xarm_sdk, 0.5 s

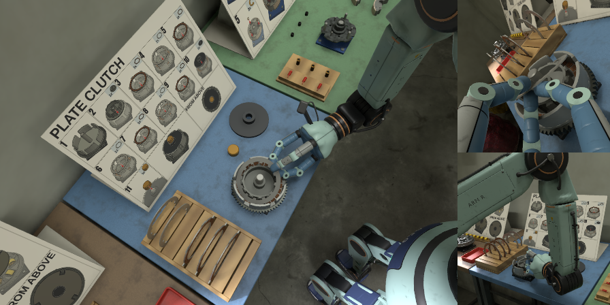R 372 117 85, 15 97 -18, 28 -22 -93, 5, tips 0 -12 146, 3 7 145, -11 2 145. Base. Camera 219 334 747, 34 -22 -91, -64 -77 -6
arm.set_servo_cartesian([372.0, 117.0, 84.7, -100.7, -18.0, -5.6])
arm.set_gripper_position(32)
arm.move_thumb(0.0, -12.3, 146.2)
arm.move_index(3.5, 7.1, 144.8)
arm.move_middle(-11.5, 2.3, 145.4)
base.move(0.0, 0.0, 0.0)

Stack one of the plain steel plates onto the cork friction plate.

arm.set_servo_cartesian([371.5, 112.6, 84.7, -100.7, -18.0, -5.6])
arm.set_gripper_position(33)
arm.move_thumb(0.0, -12.3, 146.5)
arm.move_index(3.9, 6.9, 144.9)
arm.move_middle(-11.8, 2.8, 145.5)
